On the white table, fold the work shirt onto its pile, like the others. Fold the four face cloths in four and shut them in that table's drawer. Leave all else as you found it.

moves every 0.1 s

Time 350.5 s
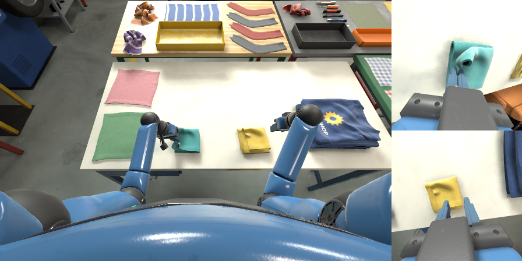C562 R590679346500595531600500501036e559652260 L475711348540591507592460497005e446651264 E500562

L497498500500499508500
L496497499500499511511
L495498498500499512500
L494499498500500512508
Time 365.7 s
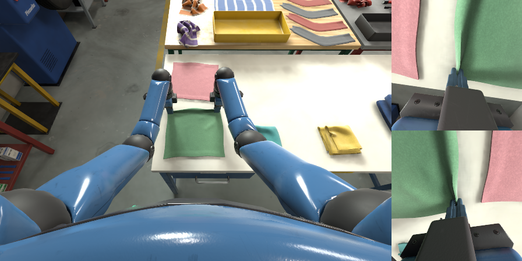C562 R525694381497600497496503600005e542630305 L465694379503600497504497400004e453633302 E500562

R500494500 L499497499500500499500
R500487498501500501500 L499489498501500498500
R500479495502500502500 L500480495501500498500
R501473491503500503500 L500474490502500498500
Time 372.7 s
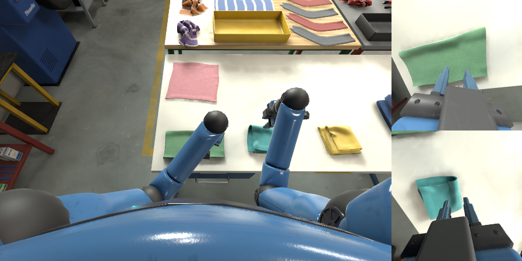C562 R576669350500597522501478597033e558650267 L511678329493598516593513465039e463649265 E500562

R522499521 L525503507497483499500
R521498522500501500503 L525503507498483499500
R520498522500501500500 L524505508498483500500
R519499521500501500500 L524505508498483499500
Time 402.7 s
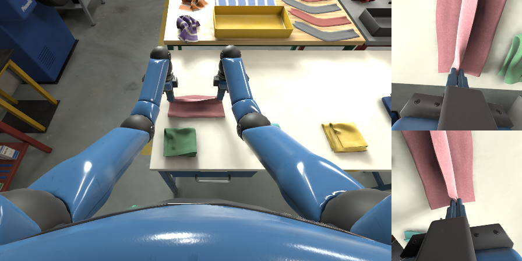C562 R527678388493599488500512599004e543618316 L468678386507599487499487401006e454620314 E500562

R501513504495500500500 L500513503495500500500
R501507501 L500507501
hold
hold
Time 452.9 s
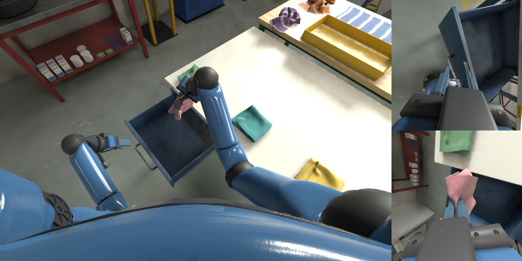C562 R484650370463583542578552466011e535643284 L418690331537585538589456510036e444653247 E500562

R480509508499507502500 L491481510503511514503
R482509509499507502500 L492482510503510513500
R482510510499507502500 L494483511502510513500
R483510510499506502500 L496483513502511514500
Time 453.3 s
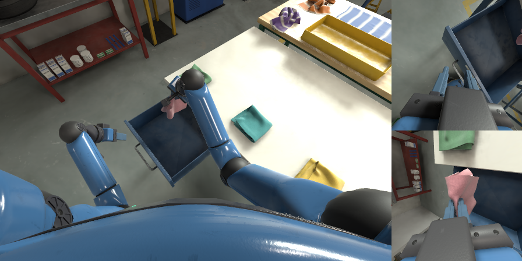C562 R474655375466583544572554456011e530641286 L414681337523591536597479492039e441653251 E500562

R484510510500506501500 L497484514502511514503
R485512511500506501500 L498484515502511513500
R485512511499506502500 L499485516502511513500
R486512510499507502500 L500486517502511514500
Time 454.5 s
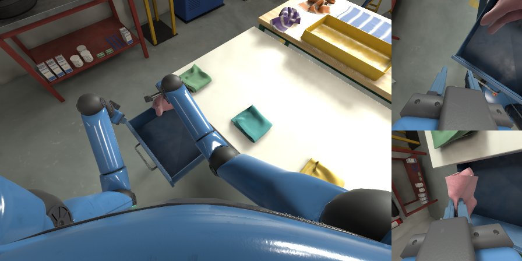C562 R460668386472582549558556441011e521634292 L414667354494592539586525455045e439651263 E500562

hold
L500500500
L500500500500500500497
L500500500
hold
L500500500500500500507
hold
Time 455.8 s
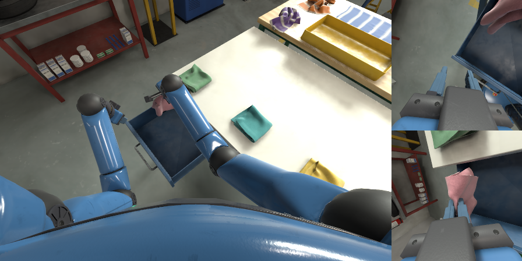C562 R461668386472582549559556441011e521634292 L414667354494592539586525455046e439651264 E500562

hold
R500500500
hold
hold
hold
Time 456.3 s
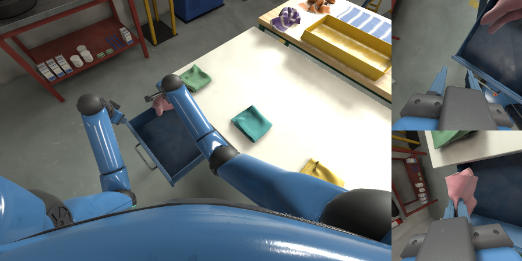C562 R461668386472582549559556441011e521634292 L414667354494592539586525455046e439651264 E500562

hold
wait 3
R499504501
R498509503
R497514504
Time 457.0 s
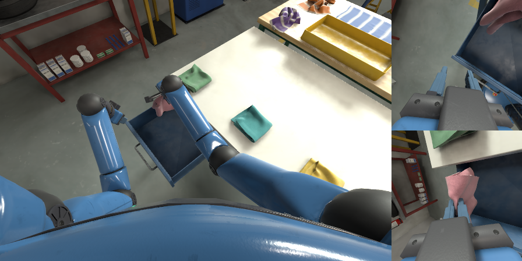C562 R460670387472582549559555441011e521633293 L414667354494592539586525455046e439651264 E500562

R496518505
R496520505
R497520504
R499520503
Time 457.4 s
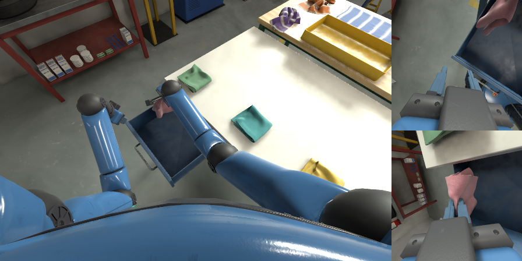C562 R459679389472582549559555441011e520632294 L414667354494592539586525455046e439651263 E500562

R500520503500501500500
R500520503501501500500
R500520502
R501520502502501501500
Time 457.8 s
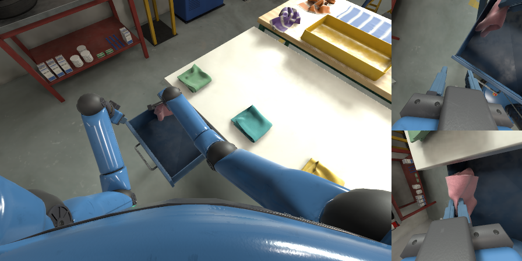C562 R458689391472582550558556441011e519630295 L414667354494592539586525455046e439651263 E500562

R502520502
R504520498502500500500
R507518496502500500500
R509518493502500501500
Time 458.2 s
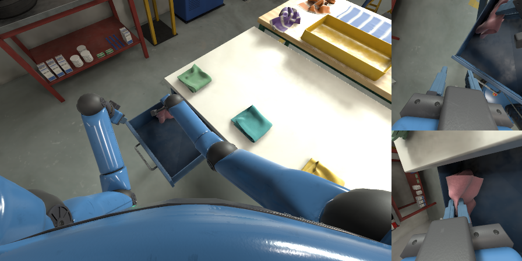C562 R460697390472581552558557442011e520631295 L414667354494592539586525455046e439651263 E500562

R510517492502501501500
R511516492502501501500
R512515492502500501500
R512515491502500501500
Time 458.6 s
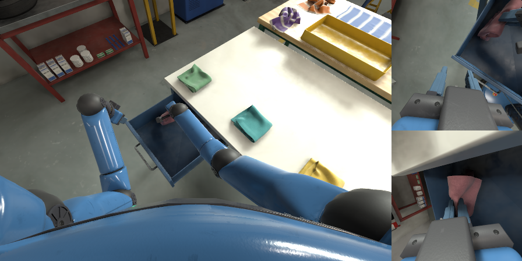C562 R465705387471579555557560444011e524636290 L414667354494592539586525455046e439651264 E500562

R512514490503500501500
R513514490
R512514491502501500500
R512515491
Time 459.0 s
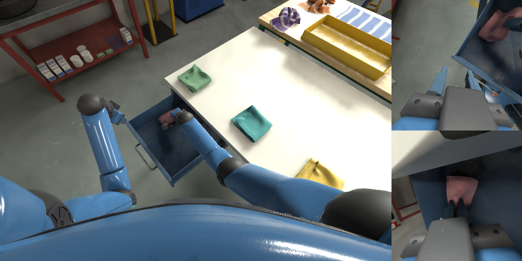C562 R470711383471577557556562445011e528640285 L414667354494592539586525455046e439651264 E500562

R511515491501500501500
R509511493
R507508495
R504504498
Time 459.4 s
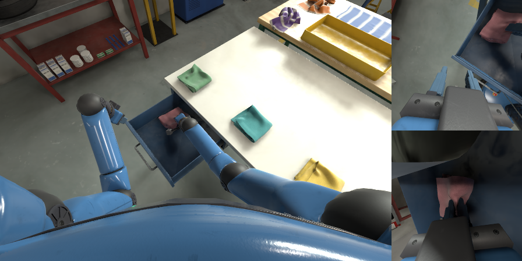C562 R475717379470576558556563446011e531643282 L414667354494592539586525455046e439651264 E500562

hold
hold
hold
R501500501501500500500
R502500502502500499500
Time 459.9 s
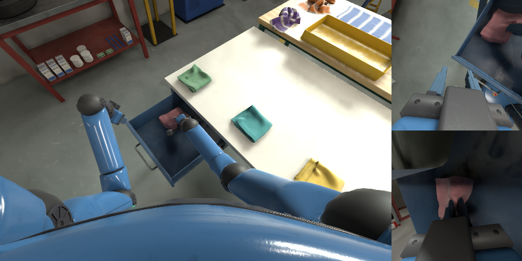C562 R475718379470576558556563447011e531643282 L414667354494592539586525455046e439651264 E500562

R503501503502501499500
R504501504502501499500
R505501504502501498500
R504501504502501498500
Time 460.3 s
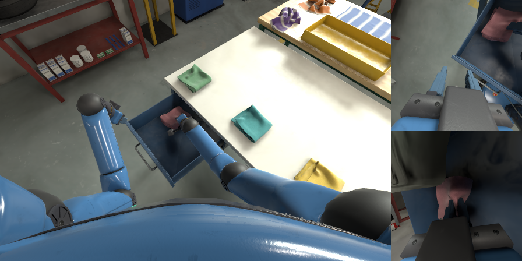C562 R477718381472575561557564448011e531642282 L414667354494592539586525455046e439651264 E500562

R504501504502501498500
R504501504501501498500
R503501503501501499500
R502500502501500499500
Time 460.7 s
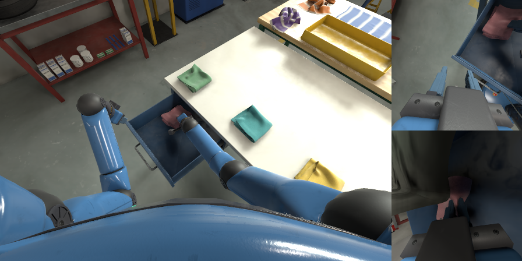C562 R478719383475574563558563448011e530642284 L414667354494592539586525455046e439651264 E500562

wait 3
R500500499500500500518
hold
hold
R500500500
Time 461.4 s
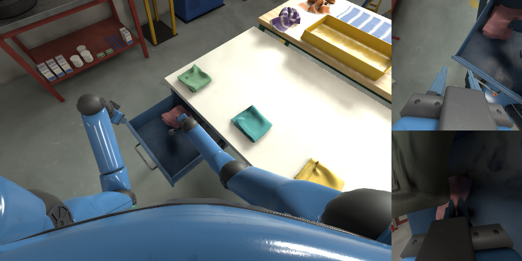C562 R479719383476574563558563449011e530642284 L414667354494592539586525455046e439651264 E500562

hold
hold
hold
hold
R501496497
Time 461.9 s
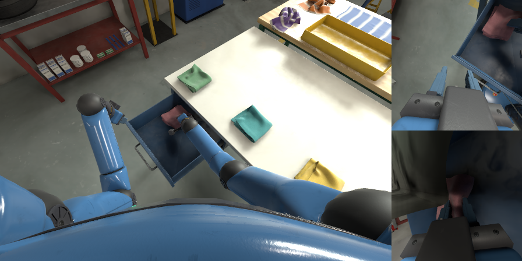C562 R479719383476574563558563449029e530642284 L414667354494592539586525455046e439651264 E500562

R502492494
R504488491
R505484489500501500505
R505483487
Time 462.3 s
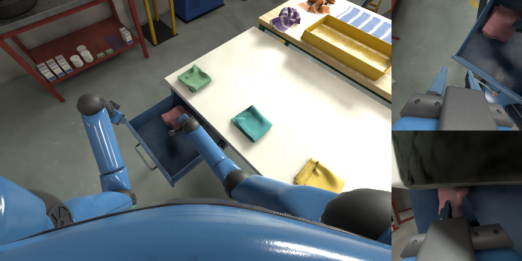C562 R480714379476574563558563448029e534645277 L414667354494592539586525455046e439651264 E500562

R504483487500500500503
R504484488499500499500
R503484488497500499500
R503485487496500499500
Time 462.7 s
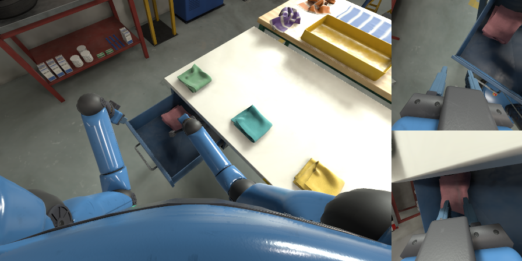C562 R482705373477576561559561446032e537648270 L414667354494592539586525455046e439651264 E500562

R503484486496500499504
R503484486495500499500
R503484487495499499506
R502485486496499499500
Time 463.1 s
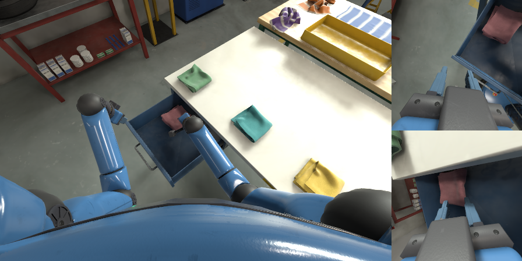C562 R483699367478580556560556443038e539650267 L414667354494592539586525455046e439651264 E500562

R502485487496500499500
R501487490496500499500
R501491492497500499500
R500495496
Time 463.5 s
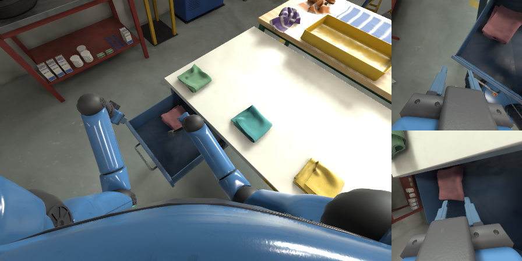C562 R484694362479583551561552440038e540650265 L414667354494592539586525455046e439651264 E500562

R500499499
hold
hold
R504490496499500499505 L501499501
R508479492498500499503 L502499502501501500500
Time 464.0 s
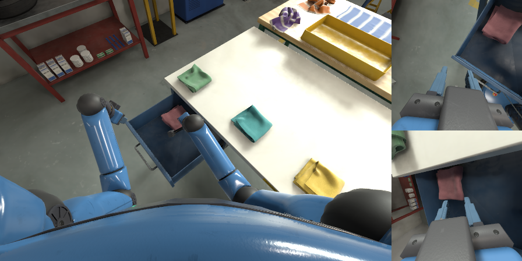C562 R485692361479584551561551440038e540650264 L414667354494592539586525455046e439651264 E500562

R513470487497500498500 L506498505501502499500
R517465483496501497505 L509498507500503499500
R519468481495501497500 L512498510500503500500
R522475480495500496500 L515499512501503499500
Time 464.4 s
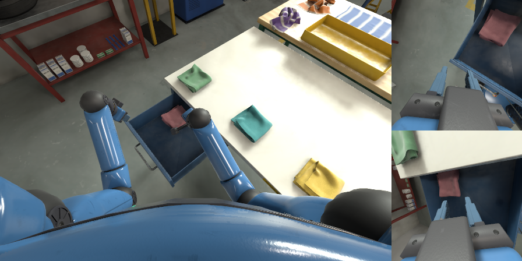C562 R492678354483587546562546437041e542651262 L418667357496592540584524452046e439651266 E500562

R526482481496500496500 L519500514501504498500
R531487483496501497504 L523499516501505498500
R539490485496501498500 L529499519502505498500
R545490487497501498500 L534500522502505497500
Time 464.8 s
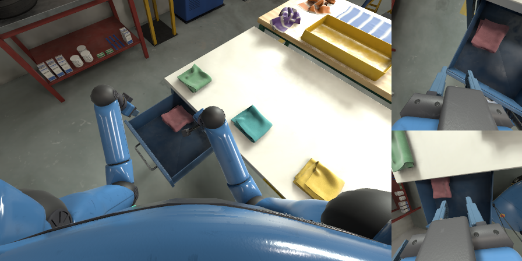C562 R504672347487590542564540434045e547652258 L427667363501591541582523447046e440650270 E500562

R548492489497501497500 L537499524501505497500
R548494491496501497500 L539499525501505498500
R547496494496501497500 L540499525502506498500
R545497495496501497504 L540499525502506497500
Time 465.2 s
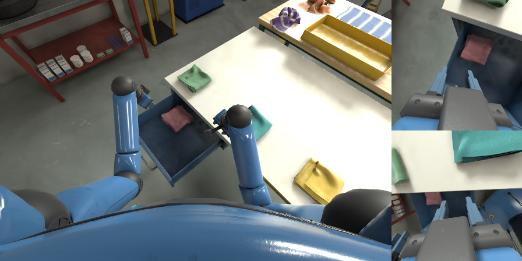C562 R527668342491593537564534431045e550653254 L446667376508590543578521441046e444647278 E500562

R540498496496501498500 L539500524501504497500
R535500498497501499500 L537500523501503498500
R533501499497501500500 L535501522501503499500
R533501499496500500500 L535501522501503499500
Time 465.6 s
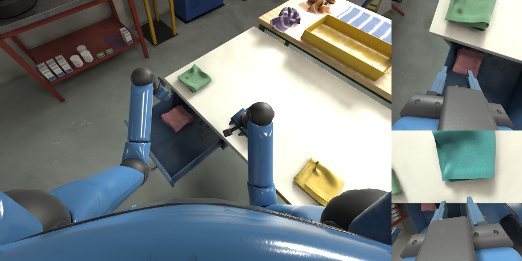C562 R543668341492594532564529429049e552653254 L462667386513589543575520436046e448643287 E500562

R532501499496500500500 L536502523501502498500
R530502499496500500500 L536503524501502498500
R529502500497500501500 L536503523502503499500
R529502501497501501503 L536503523502503499500
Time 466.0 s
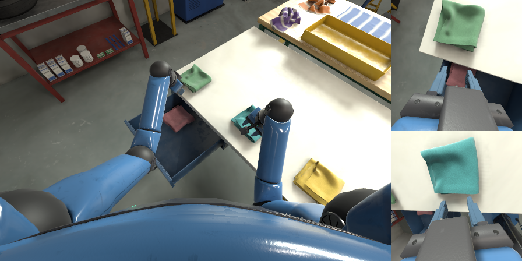C562 R557669341490596526564526428049e554652257 L479668397517588544573519434046e454637295 E500562

R527504502496501500500 L536504523501502499500
R526505503496500500500 L537505524501502499500
R525505504497500500500 L537506524501502499500
R522506505497500501503 L535505523501502499500
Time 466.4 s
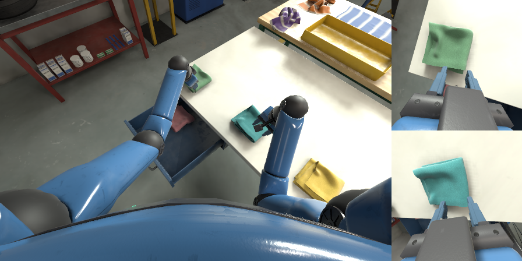C562 R569671342490597521563523426052e557652262 L495671408519588544571519432046e462628305 E500562

R517506505497500501494 L529504518501502499500
R512504504498500500500 L520502513501502499500
R506502502 L510501507
hold
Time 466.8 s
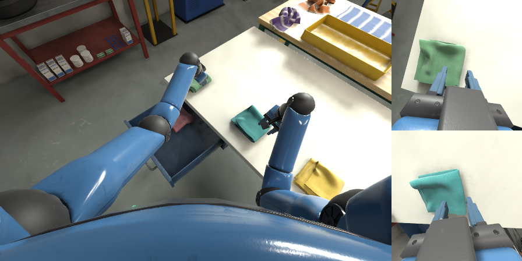C562 R575673344489598518563521425046e559651265 L505672414521587544569519430046e467620312 E500562

R499499499
hold
hold
hold
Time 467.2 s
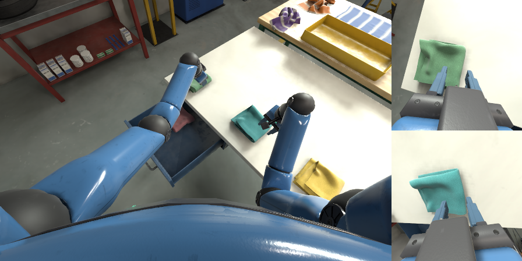C562 R575673344489598518563521425046e559651265 L505672414521587545569519430046e467620312 E500562

R500504501 L500503502
R499508501 L500507504501499499500
R498512501500499499500 L500511505
R498515502 L499514505501499499500
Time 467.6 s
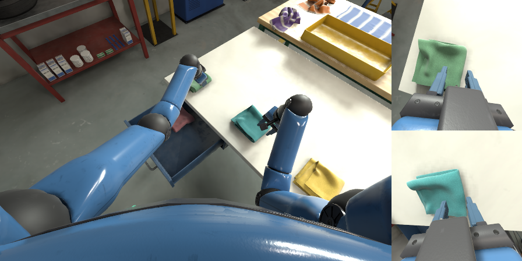C562 R574675345489598518563521426046e559651264 L505675415522586545570519431046e467618313 E500562

R498517502500499500500 L499515504501499499500
R499516501 L499515503
R500513501500500500500 L500512502
R500509500 L500508500
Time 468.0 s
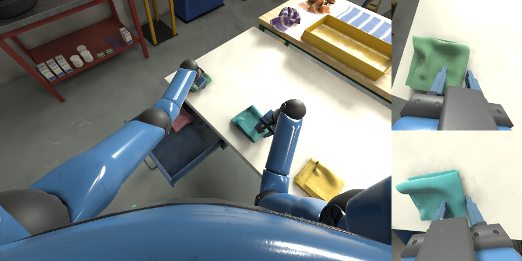C562 R574683345489598518564520426046e558651262 L505682417522586546571519432046e468615315 E500562

R499505499
hold
R500500500
L500501500
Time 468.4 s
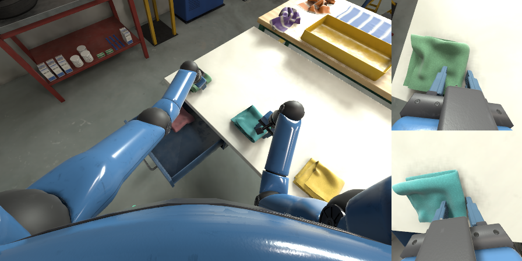C562 R574684345489598518564520426046e558652262 L505683417522586547571519432046e468615315 E500562

hold
hold
hold
R500501500
R500502500 L500501501
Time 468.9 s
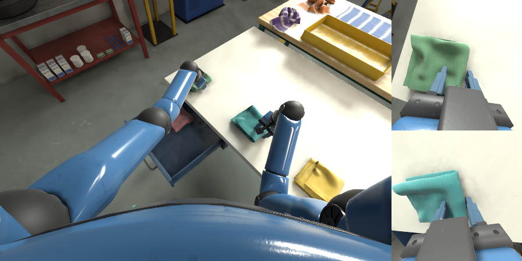C562 R574685345489598518564520426046e558652262 L505683417522586546571519432046e468615316 E500562

L500502501
R500501500500500500485 L500501500500500500485
hold
hold
